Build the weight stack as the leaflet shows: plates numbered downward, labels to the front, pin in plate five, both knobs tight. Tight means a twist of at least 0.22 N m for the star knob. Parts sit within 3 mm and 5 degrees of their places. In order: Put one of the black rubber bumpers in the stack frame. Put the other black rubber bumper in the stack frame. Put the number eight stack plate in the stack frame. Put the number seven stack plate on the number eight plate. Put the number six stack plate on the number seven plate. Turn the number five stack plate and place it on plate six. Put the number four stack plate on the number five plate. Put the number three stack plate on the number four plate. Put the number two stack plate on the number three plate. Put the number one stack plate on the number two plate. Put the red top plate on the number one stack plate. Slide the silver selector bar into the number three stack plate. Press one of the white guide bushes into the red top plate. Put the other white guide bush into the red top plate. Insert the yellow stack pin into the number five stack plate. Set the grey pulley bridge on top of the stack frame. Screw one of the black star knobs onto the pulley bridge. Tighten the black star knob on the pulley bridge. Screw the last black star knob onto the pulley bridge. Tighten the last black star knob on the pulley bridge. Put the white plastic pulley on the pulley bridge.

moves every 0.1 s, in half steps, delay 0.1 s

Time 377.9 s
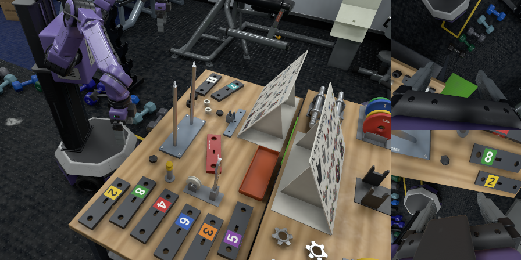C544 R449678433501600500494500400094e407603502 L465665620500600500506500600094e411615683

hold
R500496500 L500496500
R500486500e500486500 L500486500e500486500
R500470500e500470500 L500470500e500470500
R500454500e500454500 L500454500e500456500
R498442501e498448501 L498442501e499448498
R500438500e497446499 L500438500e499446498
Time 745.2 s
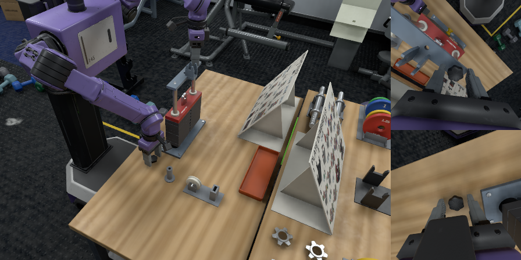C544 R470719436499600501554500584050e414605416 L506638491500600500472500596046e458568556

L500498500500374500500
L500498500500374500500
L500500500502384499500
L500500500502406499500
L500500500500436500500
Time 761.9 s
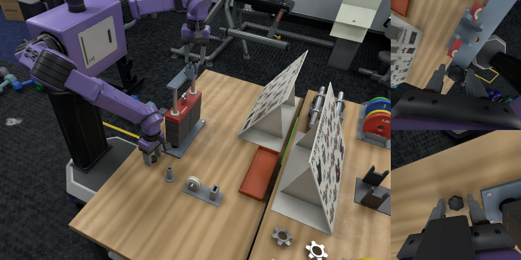C544 R471719436499600501554500584050e414605416 L507638490500600500400500501046e496610569

L500500500500394500500e492464509
L500500500500380500500
L500498500500376500500
L498500501500374500500e484456509
L498498501500374500500
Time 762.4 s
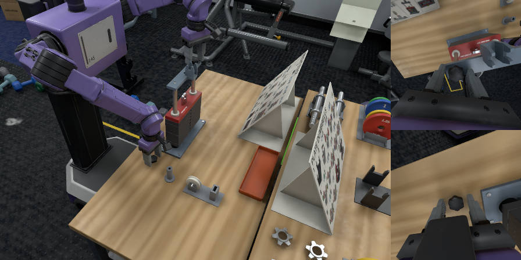C544 R470719436499600501554500584050e414605416 L508638489500600500436500423046e493601571

L498500501500374500500
L500498500500374500500e479458503
L500500500499374498500
L500500500500374500500
L500498500500374500500e473458497
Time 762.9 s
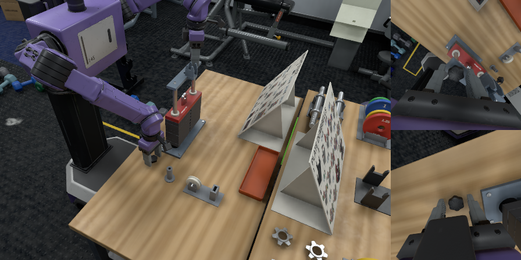C544 R471719436499600501554500584050e414605416 L508639490500600500528500404046e488591572

L500498500500374500500
L500498500500374500500
L500500500500374500500e468462493
L500500500500374500500
L500500500500374500500
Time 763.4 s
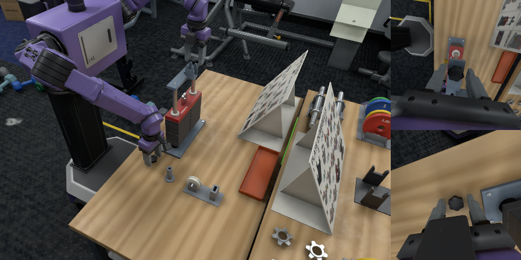C544 R470719436499600501554500584050e414605416 L508639491500600500595500470046e481582570

L501498502500374500500e463464484
L501498502500374500500
L500498500500374500500
L500500500500374500500e459470477
L500498500500372500500
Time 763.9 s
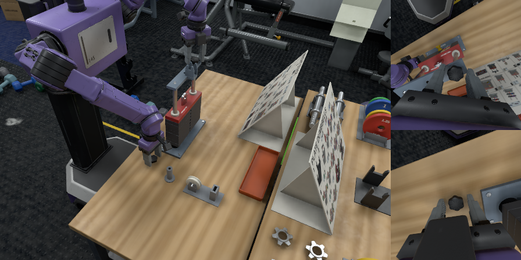C544 R471719436499600501554500584050e414605416 L507638491500600500584500555046e474575567

L498500501500374500500
L500500500500374500500e457478474
L500500500500374500500
L500498500500374500500
L500498500500374500500
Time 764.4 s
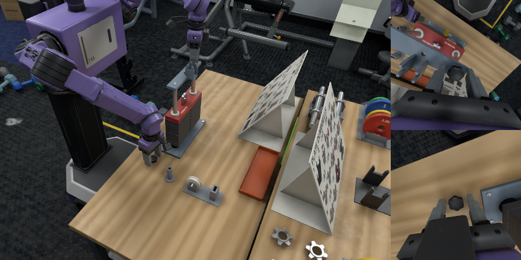C544 R471719436499600501554500584050e414605416 L507638491500600500491500600046e462569559

L500500500500374500500
L500500500500374500500e459494468
L501500502500374500500
L501500502500378500500
L500498500500396500500
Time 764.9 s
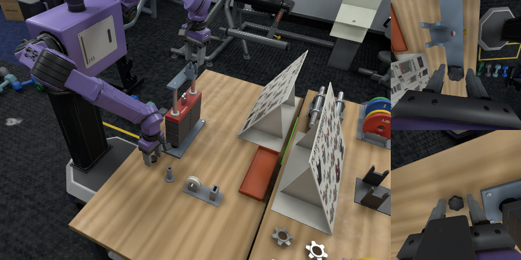C544 R471719436499600501554500584050e414605416 L507638490500600500413500548046e452568552

L497500499500420500500
L498500501500452500500
hold
hold
hold
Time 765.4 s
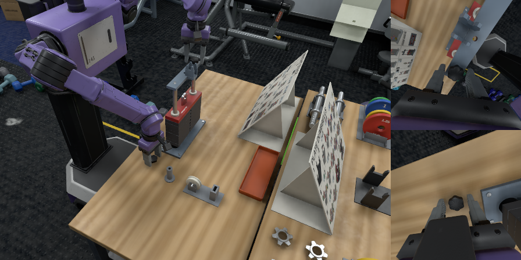C544 R470719436499600501554500584050e414605416 L507638490500600500401500513046e449568549

hold
L500500500500500500495
hold
L500500500500500500495
hold
L500498500500500500495
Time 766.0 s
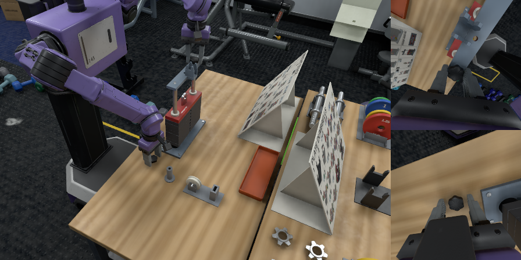C544 R470719436499600501554500584050e414605416 L507638490500600500401500513036e449568549

hold
L500498500500500500495
hold
L500500500500500500495
L500500500500500500504
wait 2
L500500500500518500500
L500500500500538500500
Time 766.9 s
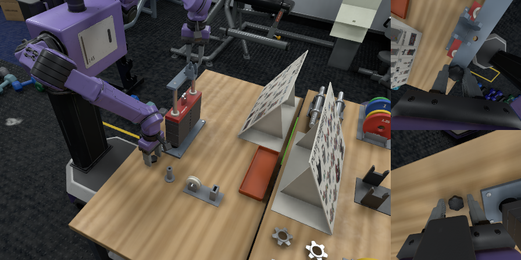C544 R470719436499600501554500584050e414605416 L507638490500600500401500513032e449568549

L500500500500564500500
L500500500500582500500
L500500500500594500500e533500530
L500500500500596500500
L500500500500598500500
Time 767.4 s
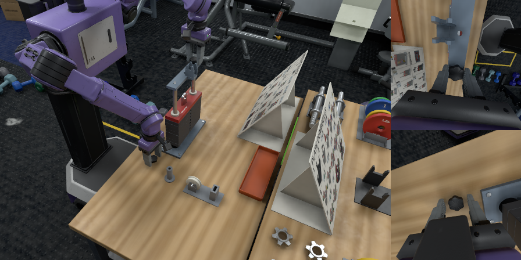C544 R470719436499600501554500584050e414605416 L507638490500600500423500564032e455568554

L498500501498594501500
L498500501498582501500
L498500501498562501500
L498500501500538500500
hold
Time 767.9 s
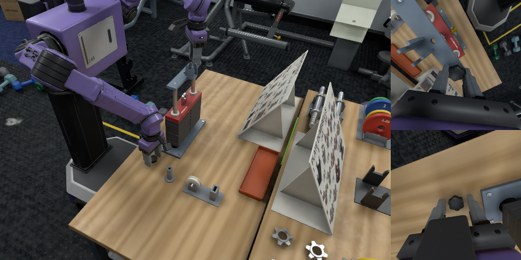C544 R471719436499600501554500584050e414605416 L507639491500600500475500597032e460569558

hold
hold
L498500501500516500500
L498500501500536500500
L498500501500562500500e527508519
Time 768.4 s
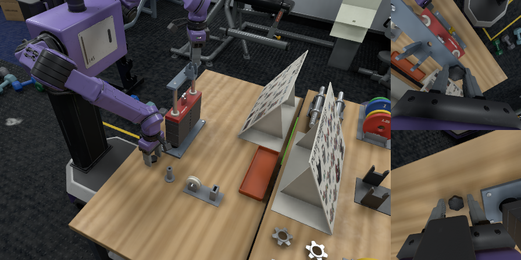C544 R471719436499600501554500584050e414605416 L507639491500600500484500599032e461569559

L498500501500578500500
L498500501500578500500
L498500501501562502500
L498500501501538502500
hold
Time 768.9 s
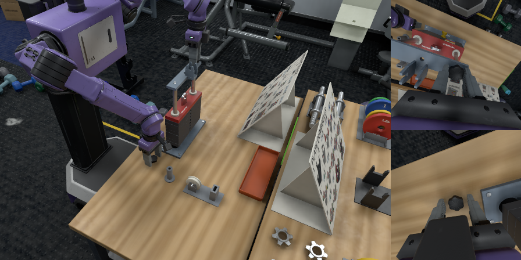C544 R471719436499600501554500584050e414605416 L507639491501600500531500595032e466571562

hold
hold
L499500503500516500500
L499500503500536500500
L499500503500564500500
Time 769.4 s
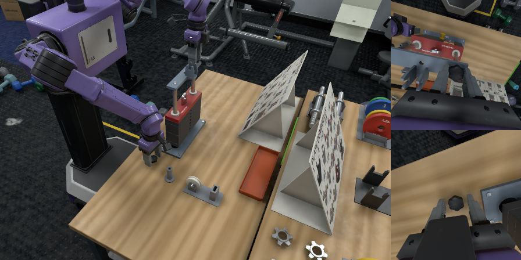C544 R471719436499600501554500584050e414605416 L507639491500600500543500590032e468571563

L499500503500580500500e532520521
L499500503500578500500
L499500503500562500500
L499500503500538500500
hold
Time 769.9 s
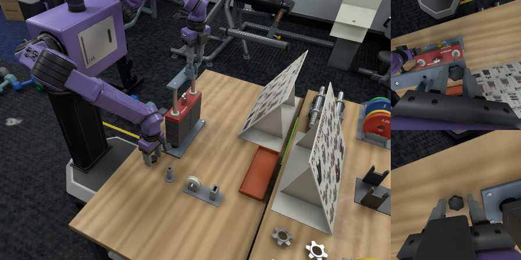C544 R471719436499600501554500584050e414605416 L507639491500600500582500557032e473575566

hold
hold
L499500503500516500500
L499500503500536500500
L499500503500562500500
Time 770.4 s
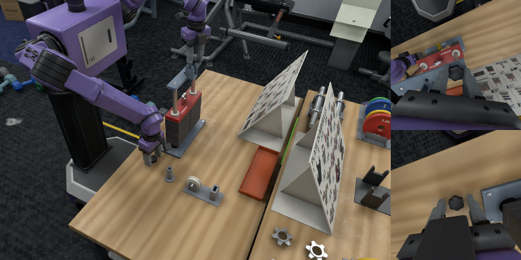C544 R470719436499600501554500584050e414605416 L508639491500600500587500549032e474576567

L499500503500580500500
L499500503500578500500e529524514
L499500503500562500500
L499498503500538500500
hold
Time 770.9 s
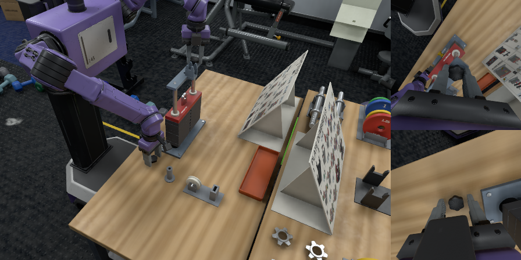C544 R471719436499600501554500584050e414605416 L508639491500600500600500500032e479580569

hold
hold
L500500504500516500500
L500500504500536500500
L500500504500564500500
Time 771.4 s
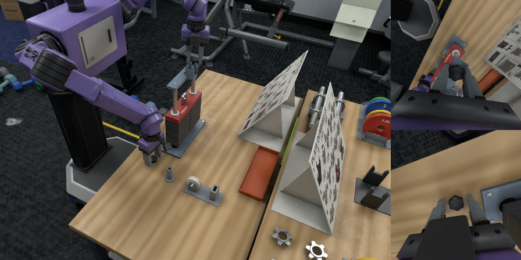C544 R471719436499600501554500584050e414605416 L508639491500600500600500493032e479580569

L500498504500580500500e525526507
L502498503500576500500
L502498503500562500500
L502498503500538500500
hold
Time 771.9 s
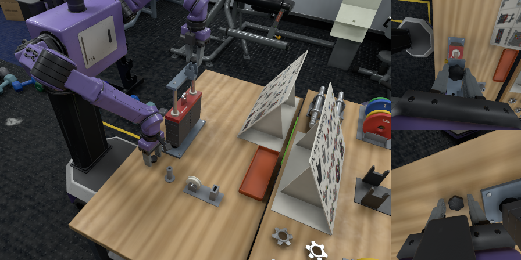C544 R470719436499600501554500584050e414605416 L508639490500600500582500442032e483585571

hold
hold
L502498503500516500500
L502498503500536500500
L502498503500562500500e518524503
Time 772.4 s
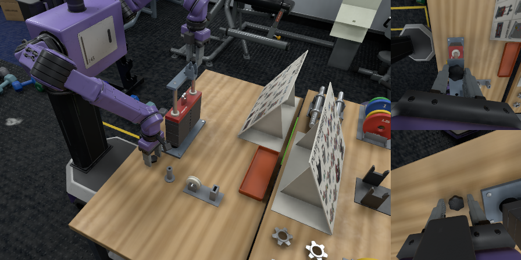C544 R470719436499600501554500584050e414605416 L508639490500600500576500435032e484586571

L502498503500580500500
L502498503500578500500
L502498503500562500500
L502498503500536500500
hold
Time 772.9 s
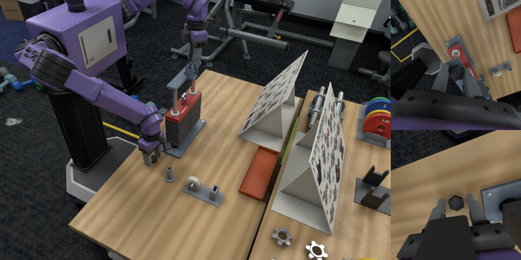C544 R470719436499600501554500584050e414605416 L508639490500600500534500406032e488591572

hold
hold
L504498502500518500500
L504498502500538500500
L504498502500564500500e515526498
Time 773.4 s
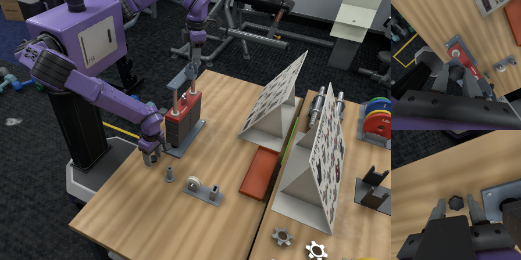C544 R470719436499600501554500584050e414605416 L508639490500600500528500404032e488591572

L504498502500578500500
L504498502500576500500
L503498501500562500500
L503498501500538500500
hold
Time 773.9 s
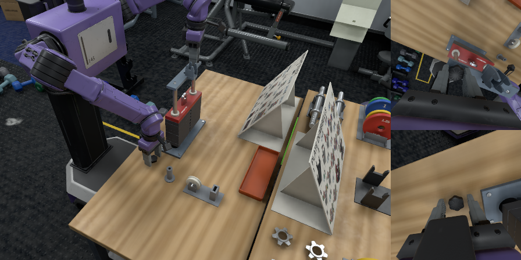C544 R470719436499600501554500584050e414605416 L508639490499600500474500403032e491597572

hold
hold
L503498501499516498500
L503498501499536498500e509516500
L503498501499562498500
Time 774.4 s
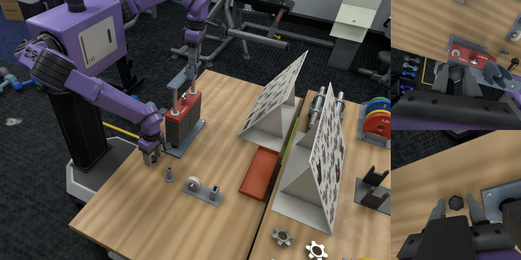C544 R470719436499600501554500584050e414605416 L508639490499600500468500405032e491597572

L503498501500580500500
L503498501500578500500
L503498501499562498500e509526495
L503498501499536498500
hold
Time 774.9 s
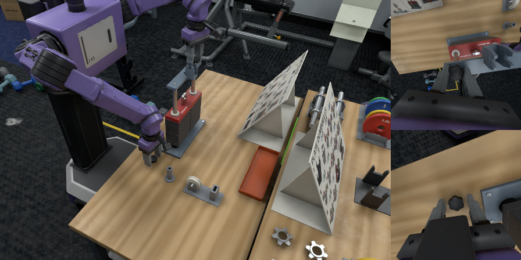C544 R470719436499600501554500584050e414605416 L507639489499600500425500434032e493602571

hold
hold
L502498499500500500500
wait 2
L502498499500518500500
L502498499500536500500
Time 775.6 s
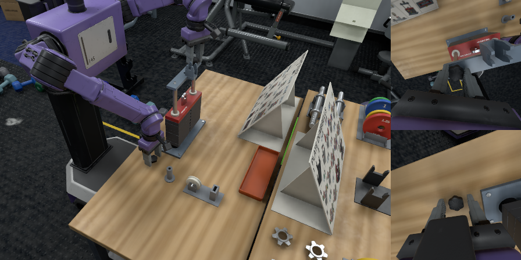C544 R470719437499600501554500584050e414605416 L507639489500600500420500439032e494604571

L502498499500562500500
L502498499500578500500
L502498499500578500500e509530492
L502498499500564500500
L502498499500538500500
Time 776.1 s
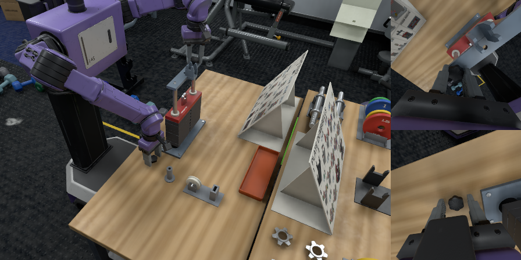C544 R470719436499600501554500584050e414605416 L507639490500600501401500484032e495608570

hold
hold
hold
L500498500500510500500
L500498500498520501500
